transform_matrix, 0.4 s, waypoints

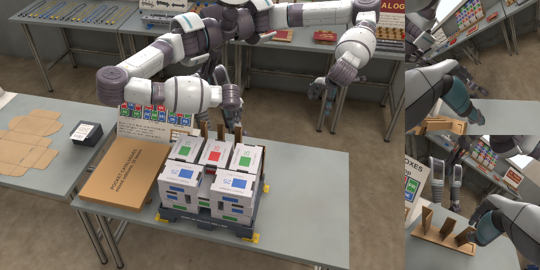R 411 -157 977, 0 -1 -100, -63 77 0, 20, tips 22 38 153, 30 78 155, 6 78 154. L 561 209 1030, 0 -8 -100, 96 -28 3, 107, tips 21 6 154, 30 -122 155, 6 -121 154. Base. Camera 1468 -825 2035, -67 32 -67, 47 88 -5
right matrix: -0.775 -0.632 -0.002 0.411 -0.632 0.775 -0.006 -0.157 0.006 -0.003 -1.000 0.977; gripper: 0.020; thumb: 0.022 0.038 0.153; index: 0.030 0.078 0.155; middle: 0.006 0.078 0.154
left matrix: 0.277 0.961 0.005 0.561 0.958 -0.276 -0.079 0.209 -0.074 0.026 -0.997 1.030; gripper: 0.107; thumb: 0.021 0.006 0.154; index: 0.030 -0.122 0.155; middle: 0.006 -0.121 0.154
base: 0.000 0.000 0.000

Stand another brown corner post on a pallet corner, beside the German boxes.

right matrix: -0.710 -0.704 -0.002 0.403 -0.704 0.710 -0.001 -0.125 0.002 0.001 -1.000 0.948; middle: 0.006 0.079 0.155
left matrix: 0.277 0.961 0.006 0.561 0.958 -0.276 -0.080 0.208 -0.075 0.028 -0.997 1.030; gripper: 0.119; thumb: 0.022 0.014 0.152; index: 0.030 -0.130 0.154; middle: 0.006 -0.130 0.154
